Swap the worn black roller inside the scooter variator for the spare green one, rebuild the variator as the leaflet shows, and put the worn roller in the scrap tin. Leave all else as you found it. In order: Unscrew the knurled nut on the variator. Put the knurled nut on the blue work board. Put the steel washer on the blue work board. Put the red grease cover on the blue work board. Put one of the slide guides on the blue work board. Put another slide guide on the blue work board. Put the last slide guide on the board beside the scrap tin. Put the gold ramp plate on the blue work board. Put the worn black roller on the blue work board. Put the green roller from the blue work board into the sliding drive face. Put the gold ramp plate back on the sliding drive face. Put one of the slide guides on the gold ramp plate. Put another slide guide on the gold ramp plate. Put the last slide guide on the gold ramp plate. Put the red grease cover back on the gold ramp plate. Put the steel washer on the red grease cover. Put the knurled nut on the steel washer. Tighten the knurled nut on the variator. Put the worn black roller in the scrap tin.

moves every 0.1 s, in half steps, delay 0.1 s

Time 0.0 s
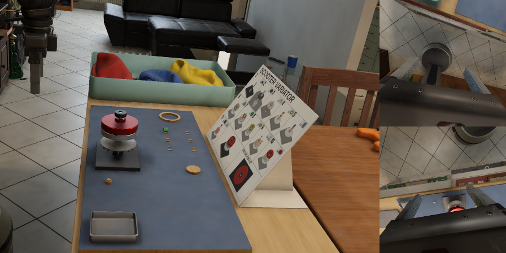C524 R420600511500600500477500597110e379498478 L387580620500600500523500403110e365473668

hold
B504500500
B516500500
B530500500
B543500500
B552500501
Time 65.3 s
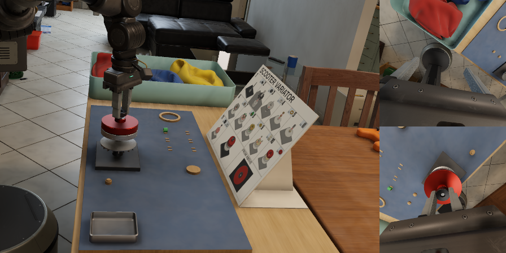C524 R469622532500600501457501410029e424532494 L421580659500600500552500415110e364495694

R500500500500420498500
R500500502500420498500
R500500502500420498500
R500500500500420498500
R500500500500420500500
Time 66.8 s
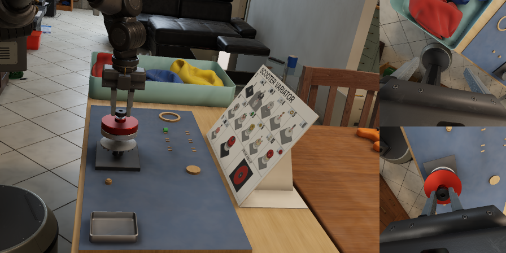C524 R469622532499600500597501523029e424527497 L421580659500600500552500415110e364495694

R500500500500438500500
R500500500500472500500
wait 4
R500498500
hold
R500500500
hold
hold
hold
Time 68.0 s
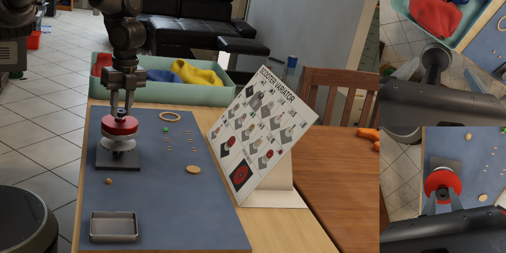C524 R469622532499600500583501555029e424526498 L421580659500600500552500415110e364495694

hold
hold
hold
hold
hold
hold
hold
hold
hold
hold
hold
hold
hold
R500500500500500500516
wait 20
R500498500
hold
hold
hold
R500500500500514500500
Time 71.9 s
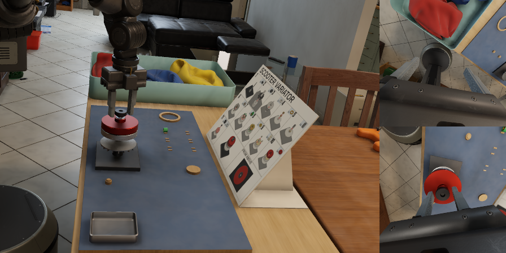C524 R469622532499600500583501555045e424526498 L421580659500600500552500415110e364495694

R500500500500538500500
R500500500500556500500
R498500502500562500500
R498500502500562500500
R498500500500562500500
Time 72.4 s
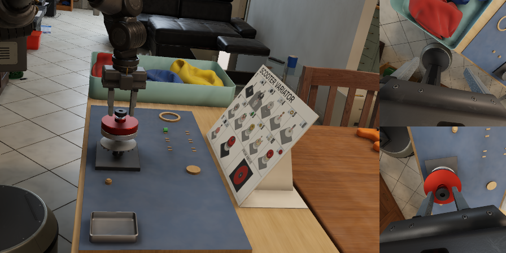C524 R469622532499600501598501522045e424527497 L421580659500600500552500415110e364495694

R500498500500562502500
R500498500500562502500
R500500502500562500500
R500500502500562500500
R500500500500562500500
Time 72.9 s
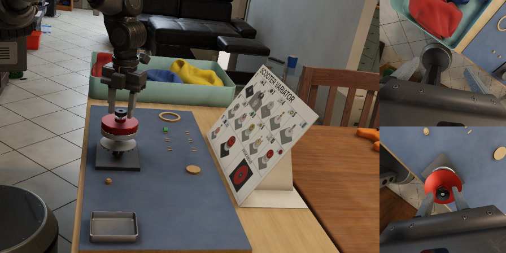C524 R469622532499600501594501465045e424529496 L421580659500600500552500415110e364495694

R500500500500560500500
R498500500500560500500
R498500500500562500500
R500500500500562500500
R500500500500562500500
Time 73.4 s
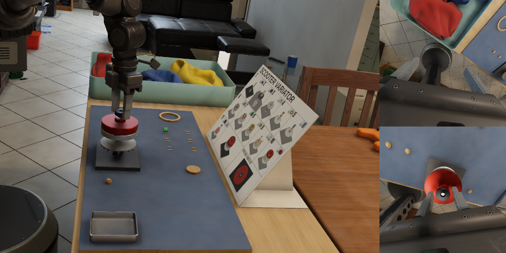C524 R469622532500600502559502419045e424530495 L421580659500600500552500415110e364495694

R500498500500562500500
R500498500500562502500
R500500500500562502500
R500500500500562500500
R500500500500562500500
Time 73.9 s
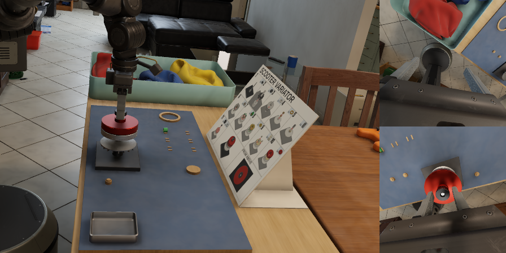C524 R469622532500600502505502400045e424532494 L421580659500600500552500415110e364495694

R500500502500560500500
R500500502500560500500
R500500500500562500500
R498500500500562502500
R498498500500562502500
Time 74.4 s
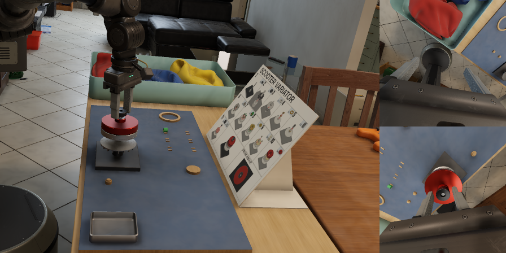C524 R469622532501600502449502414045e423533493 L421580659500600500552500415110e364495694

R500498500500562500500
R500500500500546500500
R500500500500522500500
hold
hold
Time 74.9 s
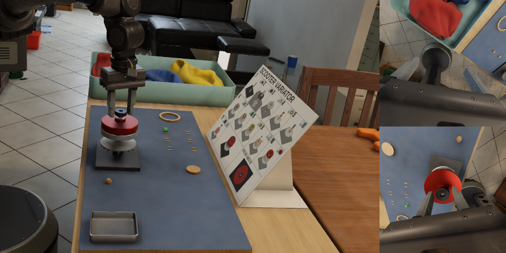C524 R469622532501600502417502445045e424534493 L421580659500600500552500415110e364495694

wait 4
R500500500500500500495
hold
hold
R498500502500500500495
hold
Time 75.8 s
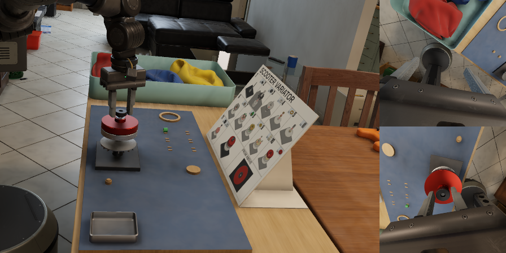C524 R469622532501600502417502445036e424534493 L421580659500600500552500415110e364495694

R500500500500500500495
hold
R500498500500500500495
hold
hold
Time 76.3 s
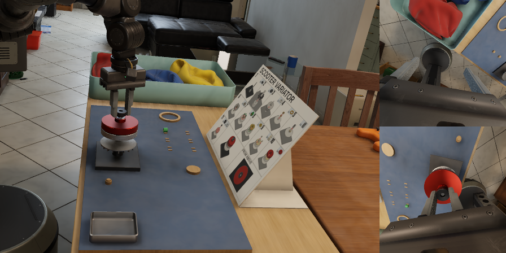C524 R469622532501600502417502445029e424534493 L421580659500600500552500415110e364495694

hold
R500498500500500500495
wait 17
R500498502500482500500
R500498502500450500500
R500498502500428500500
R498498500500422498500
R498498500500420498500
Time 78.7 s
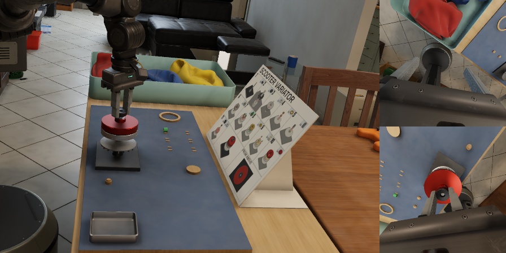C524 R469622532500600502444502417029e424534493 L421580659500600500552500415110e364495694

R498498500500420498500
R498498500500420498500
R498498502500420498500
R500498502500420500500
R500498502500420500500
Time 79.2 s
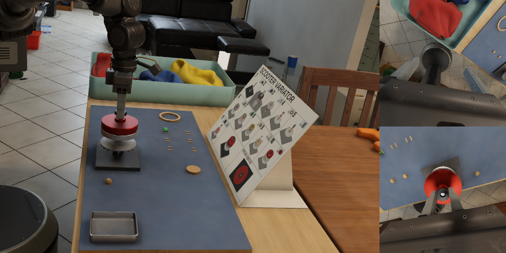C524 R469622532500600502516502401029e424532494 L421580659500600500552500415110e364495694

R498498500500422498500
R498498500500422498500
R498498500500420500500
R500498500500420500500
R500498500500420500500
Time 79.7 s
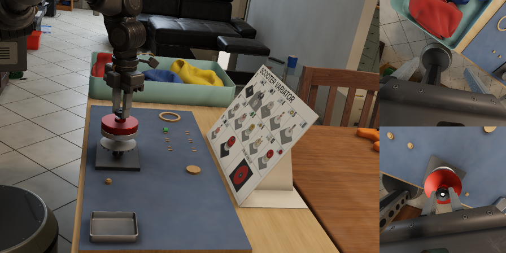C524 R469622532499600501578502438029e424530495 L421580659500600500552500415110e364495694

R500498500500420500500
R500498500500420498500
R500498500500420498500
R500498500500420500500
R500498500500420500500
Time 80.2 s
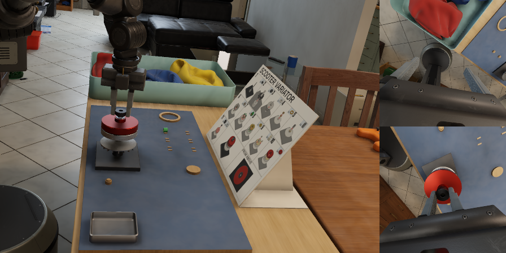C524 R469622532499600501600501508029e424529496 L421580659500600500552500415110e364495694

R500498500500422498500
R500498500500438498500
R500498500500468500500
hold
hold
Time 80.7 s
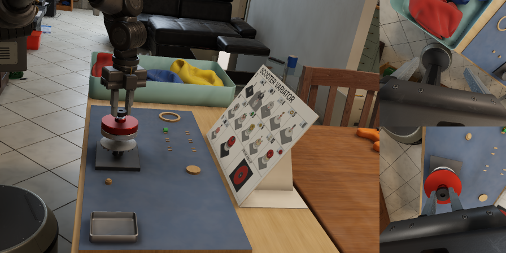C524 R469622532499600500583501556029e425527497 L421580659500600500552500415110e364495694

R500500500
hold
R500498500
hold
R500496500
hold
R500500500
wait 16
R500500500500500500516
hold
hold
hold
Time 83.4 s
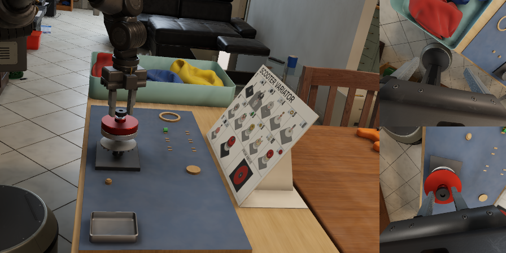C524 R469622532499600500583501556045e425527497 L421580659500600500552500415110e364495694

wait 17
R498498500
hold
hold
hold
R500500500500514500500
R500500500500538500500
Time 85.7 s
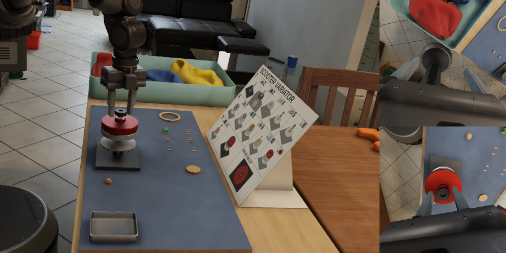C524 R469621532499600500583501555045e424527497 L421580659500600500552500415110e364495694

R500498502500556500500
R500498502500562500500
R500500500500562500500
R500500500500562500500
R500500500500562500500
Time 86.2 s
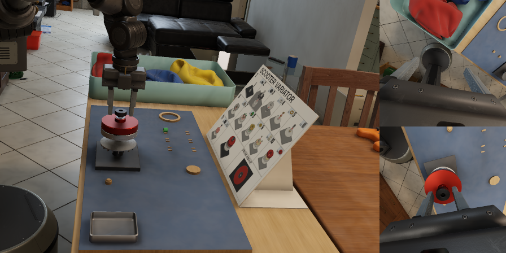C524 R469621532499600501599501511045e424528496 L421580659500600500552500415110e364495694

R500500500500562502500
R500500500500562502500
R500500500500562500500
R500500500500560500500
R498498502500560500500
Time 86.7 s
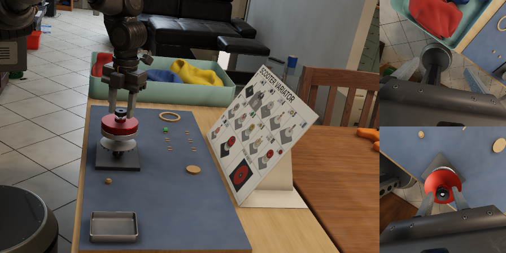C524 R469621532499600502589502454045e424530495 L421580659500600500552500415110e364495694

R498498502500562500500
R500500500500562500500
R500500500500562500500
R500500500500562500500
R500500500500560500500
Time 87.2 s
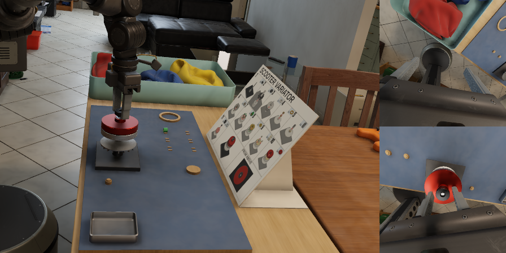C524 R469621532500600502549502413045e424532494 L421580659500600500552500415110e364495694

R500500500500562500500
R500498500500562500500
R500500500500562502500
R500500502500562502500
R500500502500562500500
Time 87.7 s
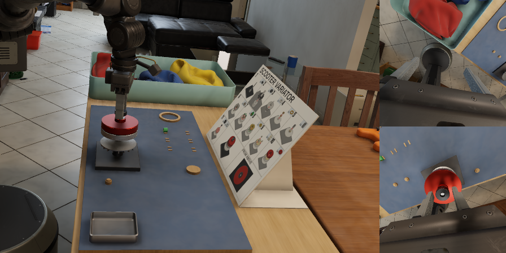C524 R469621532500600502493502400045e423533493 L421580659500600500552500415110e364495694

R500498500500562500500
R500498500500562500500
R500500500500562500500
R498500500500562500500
R498500500500562502500
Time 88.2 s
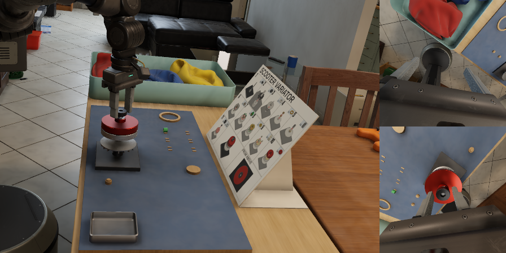C524 R469621532502600502440503420045e423534492 L421580659500600500552500415110e364495694

R500500500500548502500
R500500500500522500500
hold
R500500500500500500500
hold
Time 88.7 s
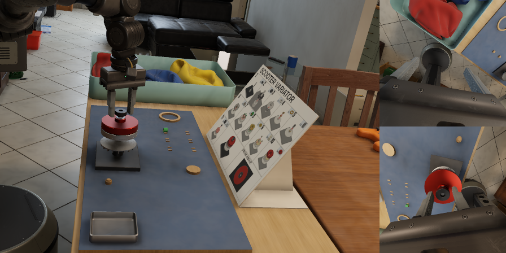C524 R469621532502600502417502444045e423535492 L421580659500600500552500415110e364495694

hold
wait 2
R498498502500500500495
hold
R500500500500500500495
R500500500500500500495
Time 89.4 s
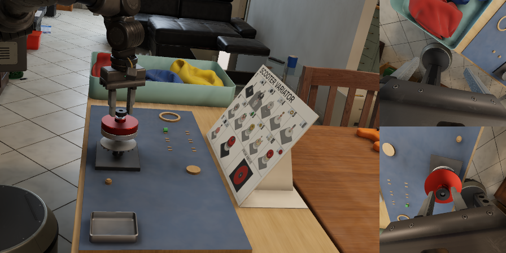C524 R469621532502600502417502445040e424535492 L421580659500600500552500415110e364495694

R500500500
R500500500500500500495
hold
R500500500500500500495
hold
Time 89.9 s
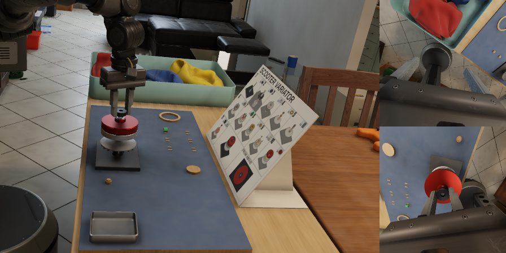C524 R469621532501600502417502445030e424535492 L421580659500600500552500415110e364495694

R500500500500500500495
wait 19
R500500500500482500500
R500500502500450498500
R500500502500428498500
R500500502500422500500
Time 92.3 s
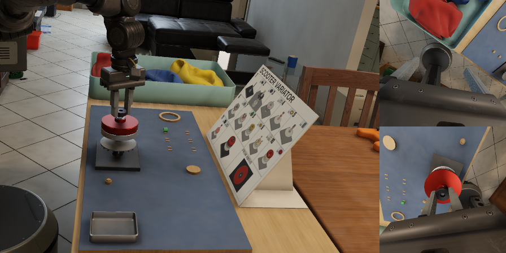C524 R469621532501600502427502431029e424535492 L421580659500600500552500415110e364495694

R500498500500422498500
R500498500500420498500
R500498500500420500500
R500498500500420498500
R500498500500420498500
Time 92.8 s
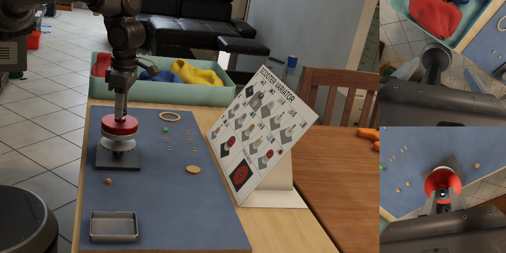C524 R469621532500600502493502400029e424533493 L421580659500600500552500415110e364495694

R500498500500420500500
R500498502500422500500
R500498502500420498500
R500498500502420500500
R500498500500420500500
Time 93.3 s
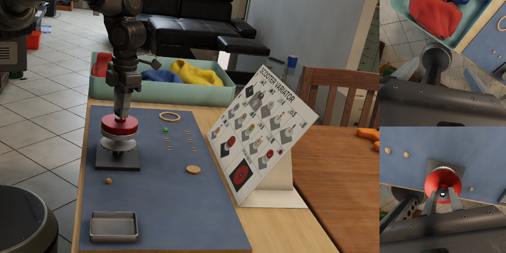C524 R469621532499600502563502422029e424532494 L421580659500600500552500415110e364495694

R500498500500420498500
R500498500500420500500
R500498500500420500500
R500498500500422498500
R500498500500420498500
